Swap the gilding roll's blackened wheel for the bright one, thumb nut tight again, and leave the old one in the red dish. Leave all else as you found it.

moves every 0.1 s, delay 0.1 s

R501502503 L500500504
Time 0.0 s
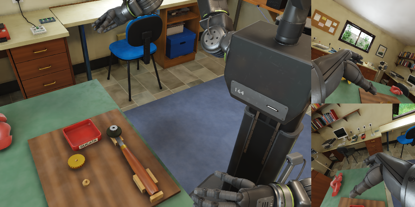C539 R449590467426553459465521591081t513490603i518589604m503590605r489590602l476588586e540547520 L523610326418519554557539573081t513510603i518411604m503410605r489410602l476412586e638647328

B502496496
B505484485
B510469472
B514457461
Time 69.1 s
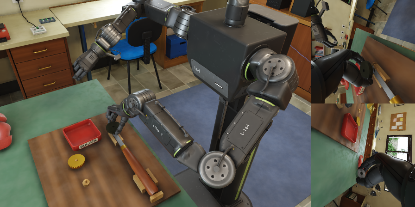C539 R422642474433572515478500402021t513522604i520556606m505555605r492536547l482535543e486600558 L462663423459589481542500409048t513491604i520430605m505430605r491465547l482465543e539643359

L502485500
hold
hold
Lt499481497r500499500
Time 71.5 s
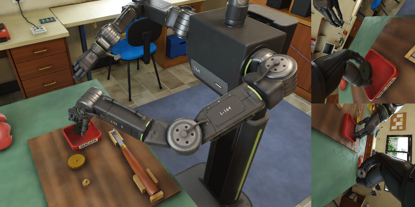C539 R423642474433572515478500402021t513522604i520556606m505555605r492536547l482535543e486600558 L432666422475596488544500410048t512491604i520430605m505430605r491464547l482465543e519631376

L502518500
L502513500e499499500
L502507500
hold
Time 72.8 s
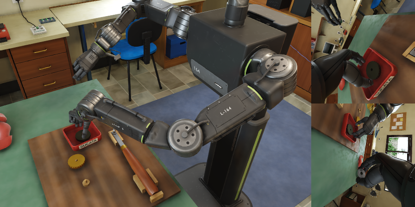C539 R422642474433572515478500402021t513522604i520556606m505555605r492536547l482535543e486600558 L432663420474596486546500411053t513494605i520428605m505428606r491464547l482465543e519629373

L507485443494489510500t499511500i500489500m500489500r500501503l501502503
L508496436492487512500i500492500r500502505l501501504
L507502438492487512500r500501504
L506509452494490509500t500501500m500499499r500500503l500500502
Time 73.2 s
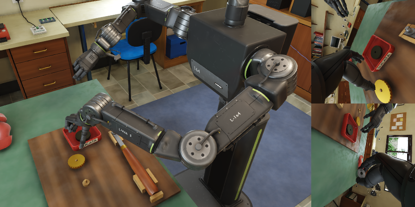C539 R423642474433572515478500402021t513522604i520556606m505555605r492536547l482535543e486600558 L433659403466591477556500417074t512504605i520417605m505417606r492466552l482467547e525629363

L504516469r500500502l500500501
L503515484r500500502l500500501
L502510493499499501500l500500501
Lr500500501l500500501
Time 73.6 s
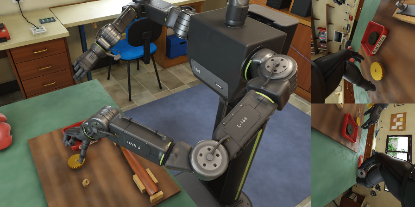C539 R422642474433572515478500402021t513522604i520556606m505555605r492536547l482535543e486600558 L434663392462588471561500421075t513504605i520417605m505417605r492466555l482467548e531632357

Ll500500501
hold
hold
L501501500l501500501
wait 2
L502509500t500495500i500504500m500506500
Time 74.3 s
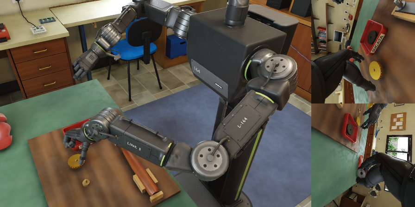C539 R422642474433572515478500402021t513522604i520556606m505555605r492536547l482535543e486600558 L434664392462588471561500421075t513504605i520417605m505417605r492466555l482467550e531632357

L502517500
L502522500t500496500i500504500m500505500e501504502
L502522500t500499500i500499500m500501500
L502518500t500494500i500503500m500503500r500500499l500500499
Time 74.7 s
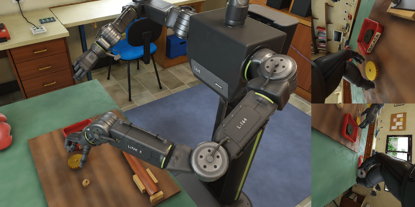C539 R422642474433572515478500402021t513522604i520556606m505555605r492536547l482535543e486600558 L434669392462588471561500421065t513499605i520421606m505423605r492466555l482467550e532634358

L502513500t500499500i500502500m500501500r500501500l500501500
L502508500t500496500m500503500r500501500
Lt500501500i500501500m500499500r500500501
Lm500499500
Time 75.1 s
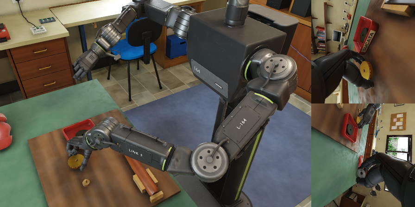C539 R423642474433572515478500402021t513522604i520556606m505555605r492536547l482535543e486600558 L434673392462588471561500421060t513496605i520423606m505425605r492467555l482468550e532635359

Ll500499500
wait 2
Lt500496500i500505500m500506500
Lt500490500i500510500m500511500
Lt500489500i500511500m500511500
Lt500492500i500504500m500499500
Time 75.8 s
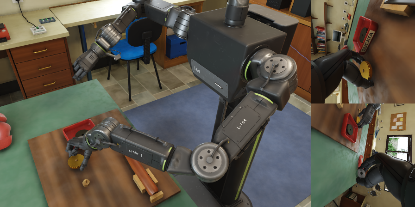C539 R422642474433572515478500402021t513522604i520556606m505555605r492536547l482535543e486600558 L434673392462588471561500421050t513492605i520430606m505430605r492466556l482467550e532635359

L501500499t500495500i500501500m500502500r500500499
Lt501488499i499504500m500506499r500500497l500500498
Lt501483498i499508499m500510498
Li499509499r500500497l501500498
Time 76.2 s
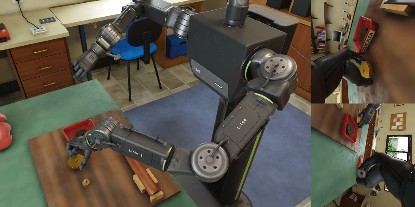C539 R423642474433572515478500402021t513522604i520556606m505555605r492536547l482535543e486600558 L434673392462588471561500421048t513491605i520431605m505430605r492466553l482467548e532635359

Lt500482497i499510499m500511498l501499498
Lr500500498
Lr500500498l500500498
hold
Lr500500498l500500498
hold
L502499500r500499498l500499498
L502493500
L502485500
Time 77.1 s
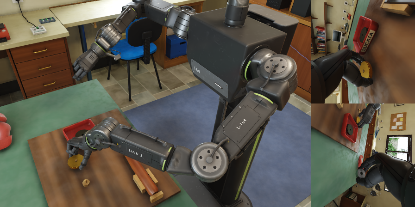C539 R422642474433572515478500402021t513522604i520556606m505555605r492536547l482535543e486600558 L434673392462588471561500421048t513491605i520431605m505431605r492466549l482466544e532635359

L501475500
L503466501r500499499l500499499
L509459509500502500500
L517457518500504500500
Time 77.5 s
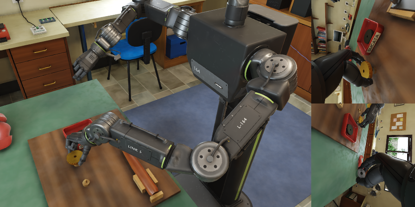C539 R422642474433572515478500402021t513522604i520556606m505555605r492536547l482535543e486600558 L434664392462588471561500421048t513491605i520431605m506431605r492465548l482465543e532632357

L529469532500507500500
L538482541500509500500
L544493548500510500500
L545498550500511499500
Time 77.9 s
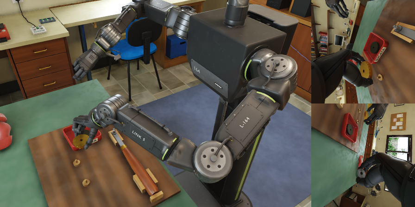C539 R422642474433572515478500402021t513522604i520556606m505555605r492536547l482535543e486600558 L443655402460588473555500417048t513491605i520431605m506431605r492465547l482464543e534631354

L545500550500511499500
L542501547500510499500
L534505538501508500500
L525510527501506500500
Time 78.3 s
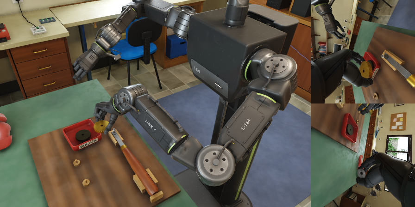C539 R422642474433572515478500402021t513522604i520556606m505555605r492536547l482535543e486600558 L457654418457588478545500411048t513491605i520431605m506431605r492465547l482464543e535634355

L515510515
hold
L504504502
hold
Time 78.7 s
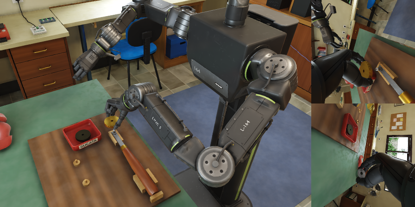C539 R422642474433572515478500402021t513522604i520556606m505555605r492536547l482535543e486600558 L461657423456588480542500409048t513491605i520431605m506431605r492465547l482464543e536636356

hold
hold
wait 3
L502507500501500500500
L503513500502500501500
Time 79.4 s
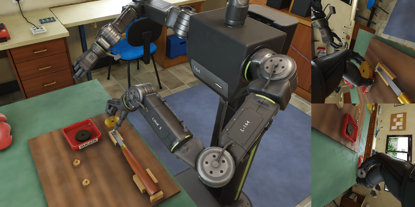C539 R422642474433572515478500402021t513522604i520556606m505555605r492536547l482535543e486600558 L462657423456588480542500409048t513491605i520431605m506431605r492465547l482464543e536637356

L504516499503500501500
L504514499
L503512499502500501500
L502510500
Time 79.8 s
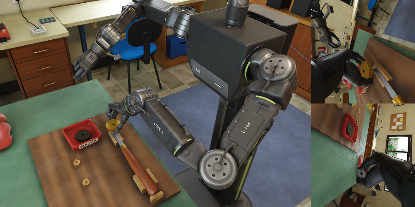C539 R423642474433572515478500402021t513522604i520556606m505555605r492536547l482535543e486600558 L462662423456588483542503409048t513491605i520431605m506431605r492465547l482464543e539640355

L501509500501500501500
L501508500501500501500
hold
hold
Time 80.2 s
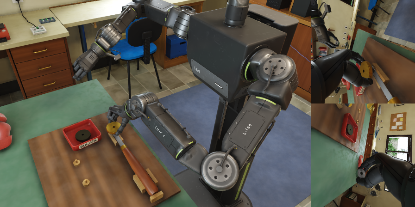C539 R422642474433572515478500402021t513522604i520556606m505555605r492536547l482535543e486600558 L462664423455588484542504409048t513491605i520431605m506431605r492465547l482464543e540641356

hold
hold
L502502499
L502503499
L502504499
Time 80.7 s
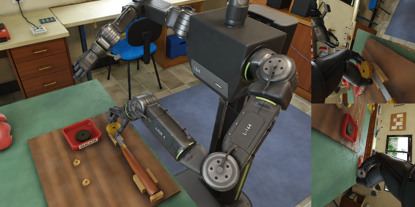C539 R422642474433572515478500402021t513522604i520556606m505555605r492536547l482535543e486600558 L462665423455588484542505409048t513491605i520431605m506431605r492465547l482464543e541641356

L502504499
L502504499
L502504499
hold
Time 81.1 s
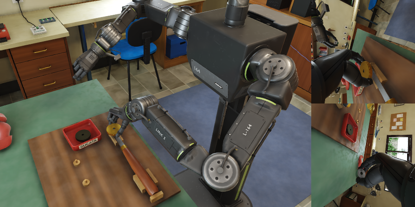C539 R422642474433572515478500402021t513522604i520556606m505555605r492536547l482535543e486600558 L462667423455588484542505409048t513491604i520431605m506430605r492465547l482464543e541642356

L502502499
hold
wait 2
L502502500498500499500
L501503500497500498500
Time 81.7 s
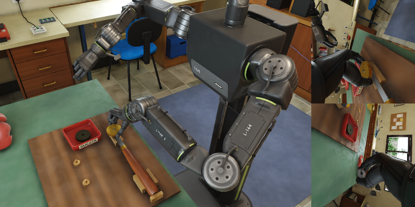C539 R422642474433572515478500402021t513522604i520556606m505555605r492536547l482535543e486600558 L462667423455588484542505409048t512491604i520431605m506430605r492465547l482464543e541642356

L501505501496500498500
L501505501
L501504501498500499500
hold
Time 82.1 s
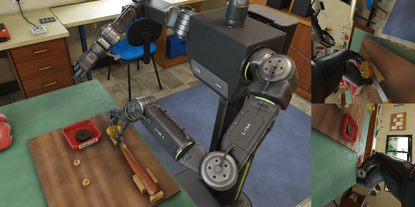C539 R422642474433572515478500402021t513522604i520556606m505555605r492536547l482535543e486600558 L462669423457588481542501409048t512491604i520431605m506430605r492465547l482464543e540642357

Lt502482498m499511497r499499499
hold
hold
Lt500490499i500504499m500505499
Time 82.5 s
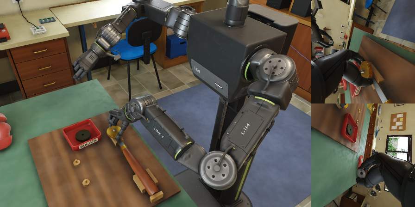C539 R422642474433572515478500402021t513522604i520556606m505555605r492536547l482535543e486600558 L462669423457588480542500409048t513491605i520431605m505431605r491464547l482464543e539642357

Lt499500500i500499500m501500500r501500500
Lt499501500m501499500
Lt499501500i500498500m500498500
Lt500501500i500498500m500498500
